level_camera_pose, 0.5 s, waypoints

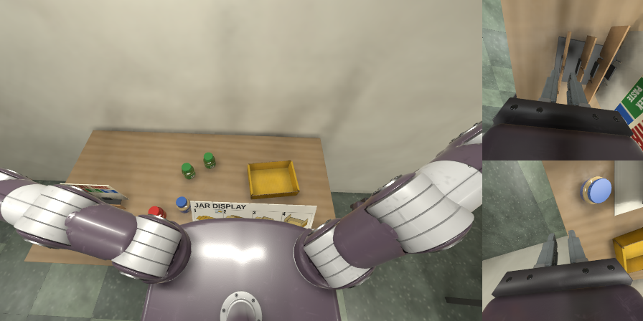R 419 755 188, 0 100 0, -98 0 18, 24. L -624 823 191, 0 100 1, 5 -1 100, 22. Base. Camera 916, 0 86 51, 100 0 0
R605689297500600500402500518024 L344706298500600501505499600022 B500500500

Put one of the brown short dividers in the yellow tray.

L343716298500600501505499600022
